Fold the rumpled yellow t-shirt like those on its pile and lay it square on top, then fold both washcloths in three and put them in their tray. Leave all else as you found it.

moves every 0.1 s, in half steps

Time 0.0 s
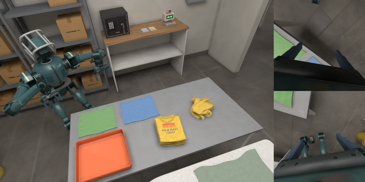C543 R310722466500600500431500428110e249700435 L407705523500600500570500572110e395681590

hold
R500496500 L500496500
R500486500e500486500 L500486500e500486500
R500474500e500472500 L500474500e500472500
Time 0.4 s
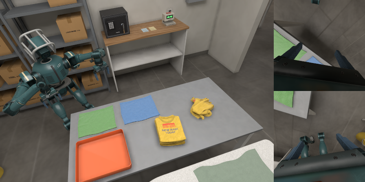C543 R310721466500600500431500428110e249699435 L407703523500600500570500572110e395680590

R500462500e500464500 L500462500e500464500
R500454500e502458500 L500454500e500458498
R500452500e502454500 L500450500e500454498
R500454500e502456500 L500452500e500456498
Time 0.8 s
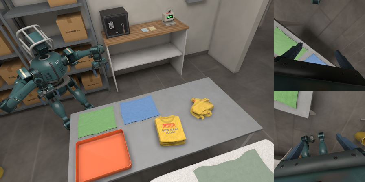C543 R310710466500600500430500428110e250689435 L407692523500600500570500572110e394671589

R500456500e500458500 L500458500e500458500
R500460500e500460500 L500462500e500460502
R500458500e500456500 L500458500e500458500
R500462500e500458500 L500460500e500460500
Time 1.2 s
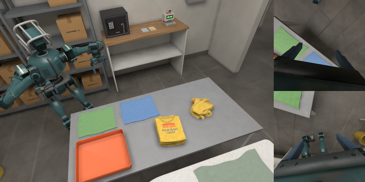C543 R310700466500600500431500428110e250680435 L407683523500600500570500572110e394661589

R500464500e500462500 L500462500e500462502
R500458500e500460500 L500458500e500458500
R500456500e500458500 L500458500e500456500
R500458500e500458500 L500458500e500458500
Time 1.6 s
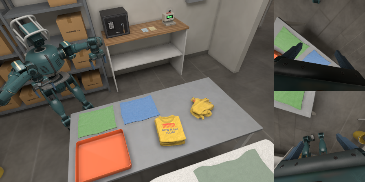C543 R310691466500600500430500428110e250671436 L407673523500600500570500572110e394652589

R500460500e500458500 L500460500e500460502
R500466500e498460500 L500466500e501462504
R500480500e496472499 L500478500e501472504
R500492500
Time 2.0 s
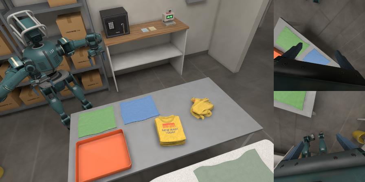C543 R310685466500600500431500428110e249662435 L407667523500600500570500572110e395644590

R500498500
hold
hold
hold
hold
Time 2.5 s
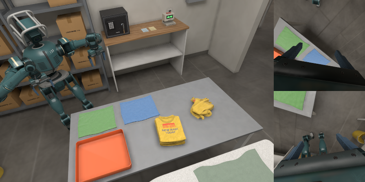C543 R310685466500600500431500428110e249662435 L407667523500600500570500572110e395644590

B501502499
B502504497
B503508494
B504511492
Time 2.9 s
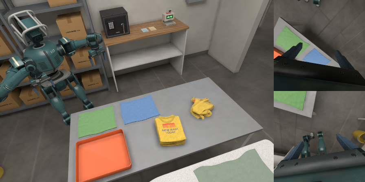C543 R311685466500600500430500429110e250662436 L408667522500600500570500571110e397644589

B506514490
B507517488
B508520486
B509522484
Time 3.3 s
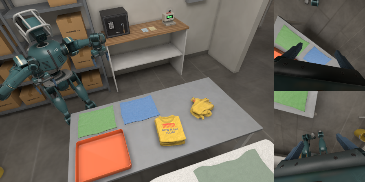C543 R315685468500600500427500432110e252662440 L415667520500600500573500568110e405644588

B511524482
B512527480
B513530478
B513531477
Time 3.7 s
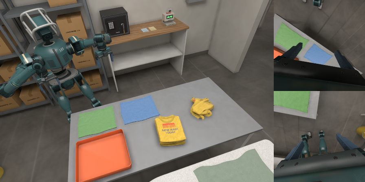C543 R321685470500600500423500436110e257662447 L423667516500600500577500564110e418644584

B514533476
L500500500 B515534475
B515535474
B516536474
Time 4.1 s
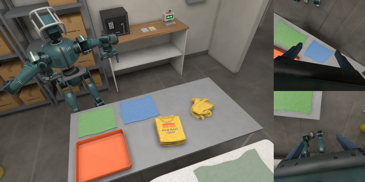C543 R330685473500600500418500443110e263662454 L436667510500600500582500557110e435644579

B516537473
B516538472
B516538472
B517538472
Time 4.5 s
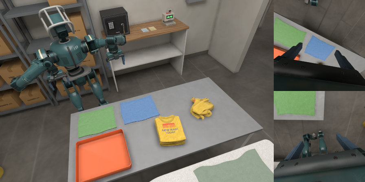C543 R339685475500600500413500450110e271662462 L448667503500600500587500550110e453644571

B517538473
B516537473
B515536473
B515535474
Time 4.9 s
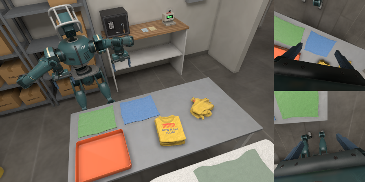C543 R348685476500600500409500458110e279662468 L459667495500600500591500542110e470644562

B515534475
B514532477
B513530478
B512528479
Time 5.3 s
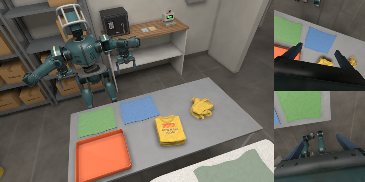C543 R356685476500600500407500464110e287662474 L468667487500600500593500536110e484644554

B511526481
B510524483
B509522485
B508519486
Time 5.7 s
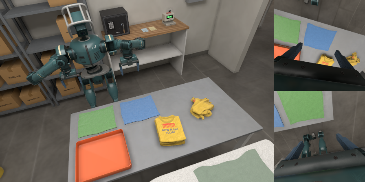C543 R362685476500600500405500469110e293662477 L474667481500600500595500531110e494644546

B506516488
B505512491
B504509493
B503507495
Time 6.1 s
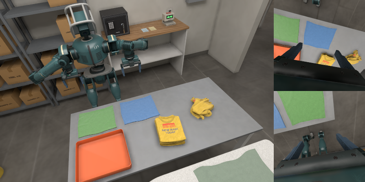C543 R365685476500600500404500472110e297662479 L477667477500600500596500528110e499644542

hold
B500501499
B500502500
B501504500
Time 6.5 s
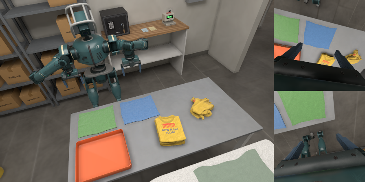C543 R365685476500600500404500472110e297662480 L478667477500600500596500528110e500644542

B502505500
B502507500
B502509500
B502511500
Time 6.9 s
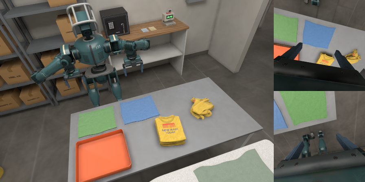C543 R369685476500600500404500472110e300662480 L481667477500600500596500528110e503644542

B503513500
B503515500
B503516500
B504517501
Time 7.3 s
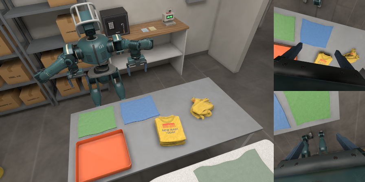C543 R376685477500600500404500472110e307662480 L488667478500600500596500528110e510644542

B504519501
B505521500
B505522500
B505524500
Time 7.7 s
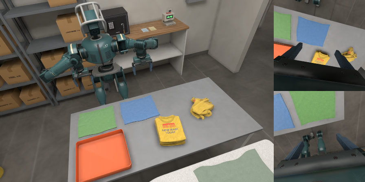C543 R386685477500600500404500472110e316662481 L498667479500600500596500528110e519644543

B505525500
B506527500
B506528500
B506529500
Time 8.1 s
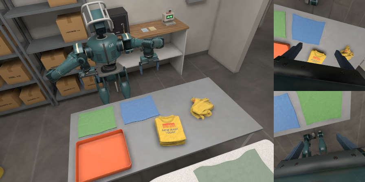C543 R398685478500600500404500472110e329662482 L510667480500600500596500528110e531644544

B507530501
B507532501
B507533500
B507534500
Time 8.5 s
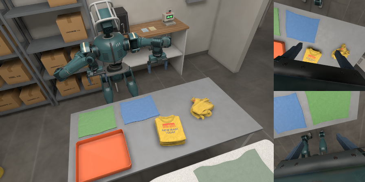C543 R413685479500600500404500472110e343662483 L525667481500600500596500528110e546644545

B508534500
B508535500
B508536500
B508537501
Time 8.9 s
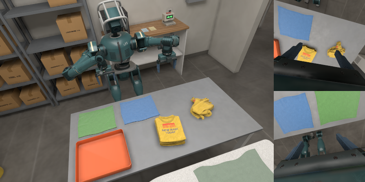C543 R429685480500600500404500472110e359662484 L542667482500600500596500528110e562644546

B508538501
B508539500
B509539500
B509539500
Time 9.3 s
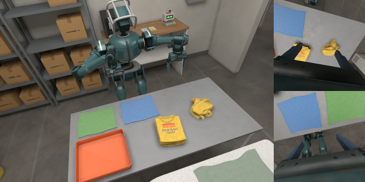C543 R447685482500600500404500472110e377662485 L559667483500600500596500528110e579644548

B509539501
B508540501
B508540500
B509540500
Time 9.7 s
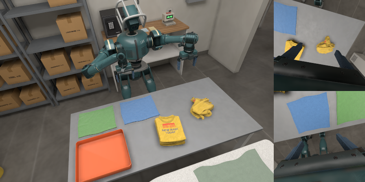C543 R465685483500600500404500471110e395662486 L578667485500600500596500528110e597644549

B509540500
B509540500
B509539501
B509539501
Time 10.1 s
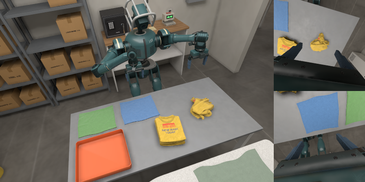C543 R483685484500600500404500471110e413662487 L596667486500600500596500529110e616644550

B508539500
B508539500
B508538500
B508538500
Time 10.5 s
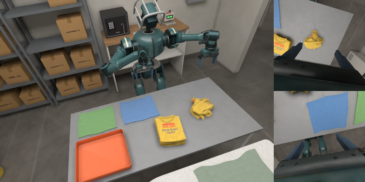C543 R501685486500600500404500471110e431662488 L613667488500600500596500529110e633644552

B508537501
B508536501
B508535500
B508534500
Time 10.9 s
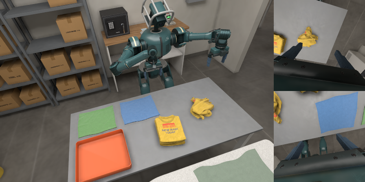C543 R517685487500600500404500471110e448662490 L630667489500600500596500529110e650644553

B507533500
B507533500
B507532500
B507530501
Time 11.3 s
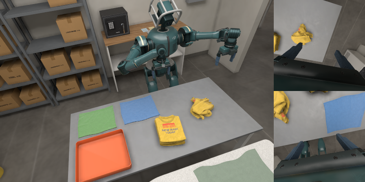C543 R532685488500600500404500471110e463662491 L645667490500600500596500529110e665644554

B506529501
B506528500
B506526500
B506524500
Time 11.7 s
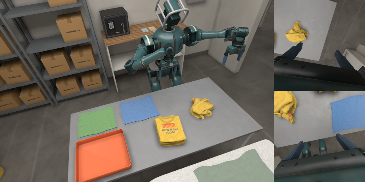C543 R545685489500600500404500471110e476662491 L657667491500600500596500529110e678644556

B505523500
B504522500
B504521501
B504519501
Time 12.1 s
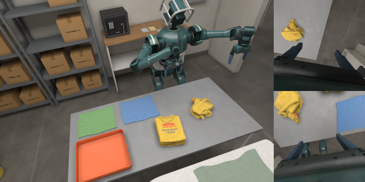C543 R555685490500600500404500471110e486662492 L667667492500600500596500529110e688644557

B504517500
B504515500
B503514500
B502512500
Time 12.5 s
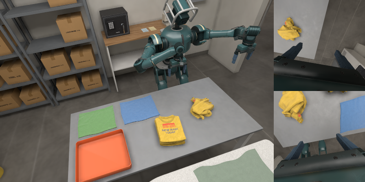C543 R561685490500600500404500471110e493662493 L674667493500600500596500529110e695644557

B502510500
B502508500
B502507500
B501505500
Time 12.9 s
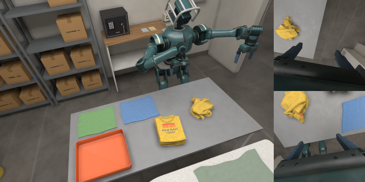C543 R565685490500600500404500471110e497662493 L678667493500600500596500529110e699644557

B501503500
hold
hold
hold
hold
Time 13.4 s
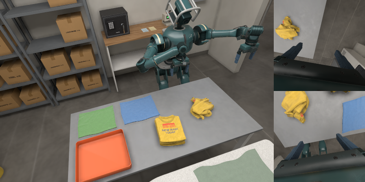C543 R565685490500600500404500471110e498662493 L678667493500600500596500529110e700644557

R505510497498496499460 L494508501500500500460
R510520491495492497460e496498501 L486518503498500500460e506500509
R511526487495488497460e489492505 L482524504498500499460e508496515
R510530483495488495460e485490506 L479524505496500499460e505488511
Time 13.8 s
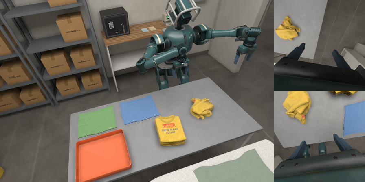C543 R567689489502600497406501465088e497662493 L676671494501600499596500529089e701644559

R512536479492486494460e485496506 L472528504496500499460e505490511
R515540478490482492461e487506505 L467534508496500499465
R517544477490480492500 L465538508e505512505
R519544475490480492500e499524504 L466540506496500501500
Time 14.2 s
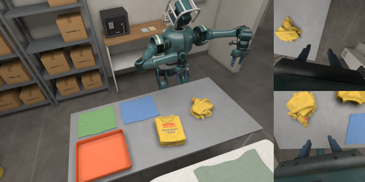C543 R571698484508599492412503454052e494663495 L669678495502600496596500529053e702645561

R521546475490480492500e495530503 L464540506494500499500
R521554475490478492500 L463546507496500499500
R520552473490478492500 L462544505496500499500
R522550472489478490500 L458542506496500499500
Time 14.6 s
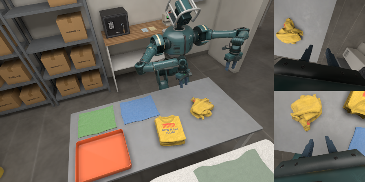C543 R575708478515598486421504439040e494669495 L660688496502600492596500529045e702648560

R522552470488478491500 L459544508496500499500
R521550468488478491500 L461544507494500499500
R520548473490480492500 L463544509494500499500
R521548477490480492500 L465542510496500499500
